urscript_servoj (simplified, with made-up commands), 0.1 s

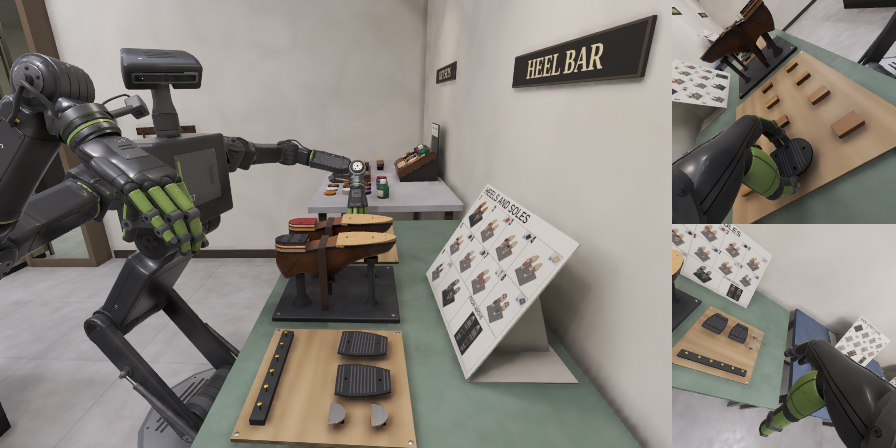R joints 46 76 1 107 79 -104 16, 399 -450 1123, 0 0 -100, 100 0 0, 96, tips 15 -12 123, 21 106 124, 4 106 125, -13 107 122, -28 104 102. L joints 55 79 -69 73 127 -74 -95, 398 474 830, 1 -2 -100, -23 97 -2, 51, tips 15 -13 124, 24 -79 125, 7 -79 125, -10 -40 61, -21 -40 55. Torso joints 380. Base. Camera 771 -802 1285, -31 89 -32, 95 32 -4
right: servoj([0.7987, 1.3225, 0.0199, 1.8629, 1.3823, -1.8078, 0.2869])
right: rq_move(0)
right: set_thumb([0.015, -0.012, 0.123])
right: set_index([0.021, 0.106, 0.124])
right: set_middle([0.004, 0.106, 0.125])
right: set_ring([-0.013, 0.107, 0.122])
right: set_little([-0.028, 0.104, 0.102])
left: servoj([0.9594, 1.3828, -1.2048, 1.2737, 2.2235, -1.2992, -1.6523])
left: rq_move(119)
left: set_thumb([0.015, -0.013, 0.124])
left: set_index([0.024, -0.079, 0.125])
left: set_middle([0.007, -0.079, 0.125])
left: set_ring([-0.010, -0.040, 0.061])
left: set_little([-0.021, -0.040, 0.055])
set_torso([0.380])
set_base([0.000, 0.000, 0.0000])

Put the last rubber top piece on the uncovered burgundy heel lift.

right: servoj([0.7976, 1.3228, 0.0211, 1.8629, 1.3826, -1.8076, 0.2867])
left: servoj([0.9746, 1.3942, -1.1932, 1.2906, 2.2164, -1.3166, -1.6292])
left: rq_move(159)
left: set_thumb([0.015, -0.020, 0.124])
left: set_index([0.024, -0.075, 0.125])
left: set_middle([0.007, -0.076, 0.125])
left: set_ring([-0.010, -0.040, 0.058])
left: set_little([-0.021, -0.040, 0.054])
